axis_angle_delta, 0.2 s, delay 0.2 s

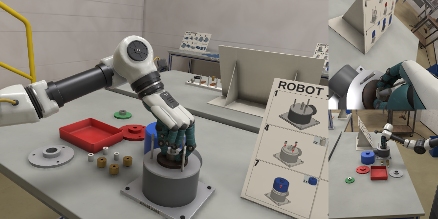R 520 -623 108, 0 0 -100, 16 -99 0, 20, tips 15 28 124, 24 63 125, 6 63 125, -10 41 58, -21 41 52. Base. Camera 79 -900 387, 77 54 -33, 60 -80 8

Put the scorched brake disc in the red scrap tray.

position: 0.0 -0.1 0.2; gripper: 0.5; thumb: 0.1 1.4 -0.4; index: -0.1 -0.8 -0.2; middle: 0.0 -0.7 -0.2; ring: -0.1 0.1 -0.1; little: 0.0 0.0 0.0
base: 0.0 0.0 0.0
